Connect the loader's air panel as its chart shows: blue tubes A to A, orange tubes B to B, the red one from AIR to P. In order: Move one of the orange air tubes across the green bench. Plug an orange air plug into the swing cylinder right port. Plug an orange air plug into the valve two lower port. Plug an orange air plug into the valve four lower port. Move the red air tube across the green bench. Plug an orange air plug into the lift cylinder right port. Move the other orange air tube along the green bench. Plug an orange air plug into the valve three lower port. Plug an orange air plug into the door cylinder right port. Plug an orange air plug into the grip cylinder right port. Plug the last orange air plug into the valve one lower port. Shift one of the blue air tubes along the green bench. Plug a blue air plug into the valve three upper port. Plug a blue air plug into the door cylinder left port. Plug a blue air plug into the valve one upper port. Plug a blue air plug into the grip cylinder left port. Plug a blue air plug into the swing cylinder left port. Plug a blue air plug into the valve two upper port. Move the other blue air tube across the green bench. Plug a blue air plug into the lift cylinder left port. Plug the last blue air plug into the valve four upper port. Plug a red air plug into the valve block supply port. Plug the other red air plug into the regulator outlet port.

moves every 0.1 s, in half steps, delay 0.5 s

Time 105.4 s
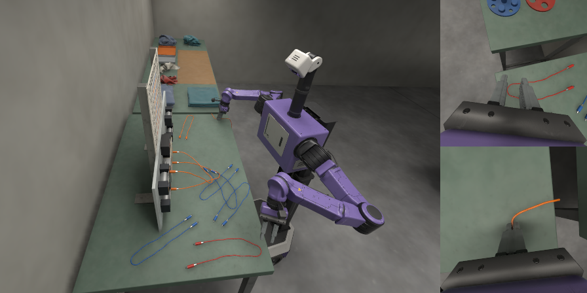C539 R516736618476597497488500599003e614676610 L562697357486586450404500527028e648669365

hold
hold
hold
hold
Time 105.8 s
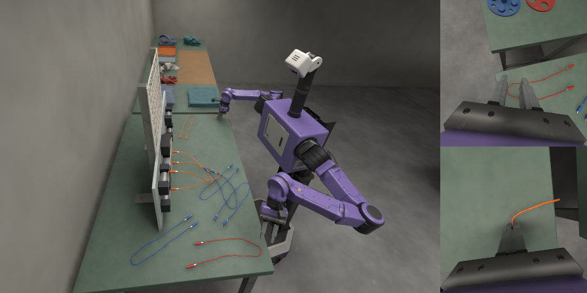C539 R516736618476597497488500599003e614676610 L562697357486586450404500527028e648669365

hold
hold
hold
hold
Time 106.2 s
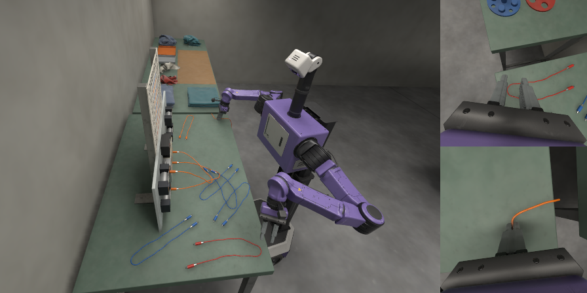C539 R516736618476597497488500599003e614676610 L562697357486586450404500527028e648669365

hold
hold
hold
hold
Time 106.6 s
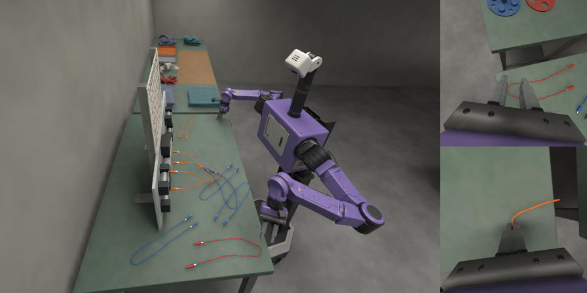C539 R516736618476597497488500599003e614676610 L562697357486586450404500527028e648669365

hold
hold
hold
hold
